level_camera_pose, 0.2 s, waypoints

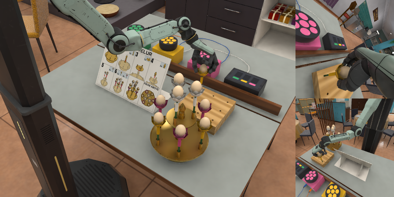R 286 865 1216, -1 95 -32, 100 0 -2, 50, tips 20 21 149, 31 90 150, 8 90 150, -13 52 68. Base. Camera 1060, 0 66 75, 100 0 0
R571716554499595468600500498050t500500500i500500500m500500500r500500500 B500500500

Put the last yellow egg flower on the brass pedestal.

R571713554499595468600500498036t501515498i499491499m500492498
